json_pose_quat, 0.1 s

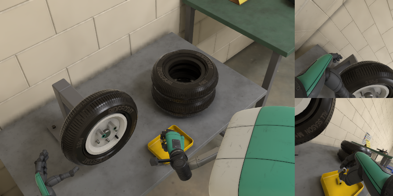R 498 -250 99, 57 -22 -79, 46 -72 53, 11, tips 15 33 124, 23 58 125, 6 59 125, -10 43 56, -22 42 51. L 646 126 275, 19 -98 -1, -98 -19 1, 96, tips 15 21 118, 21 -115 119, 4 -115 120, -13 -116 117, -28 -113 96. Base. Camera 25 358 1208, 45 -50 -74, -77 -64 -4
{"right": {"position": [0.498, -0.250, 0.099], "rotation": [0.210, 0.893, 0.313, 0.245], "gripper": 0.011, "thumb": [0.015, 0.033, 0.124], "index": [0.023, 0.058, 0.125], "middle": [0.006, 0.059, 0.125], "ring": [-0.010, 0.043, 0.056], "little": [-0.022, 0.042, 0.051]}, "left": {"position": [0.646, 0.126, 0.275], "rotation": [0.451, 0.551, -0.449, 0.540], "gripper": 0.096, "thumb": [0.015, 0.021, 0.118], "index": [0.021, -0.115, 0.119], "middle": [0.004, -0.115, 0.120], "ring": [-0.013, -0.116, 0.117], "little": [-0.028, -0.113, 0.096]}, "base": [0.000, 0.000, 0.000]}

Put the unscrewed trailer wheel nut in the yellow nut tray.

{"right": {"position": [0.499, -0.250, 0.096], "rotation": [0.210, 0.893, 0.314, 0.246], "gripper": 0.000, "thumb": [0.015, 0.041, 0.121], "index": [0.022, 0.056, 0.124], "middle": [0.006, 0.053, 0.123], "little": [-0.021, 0.041, 0.052]}, "left": {"thumb": [0.015, 0.020, 0.118], "index": [0.021, -0.114, 0.119], "ring": [-0.013, -0.115, 0.117], "little": [-0.028, -0.112, 0.097]}}
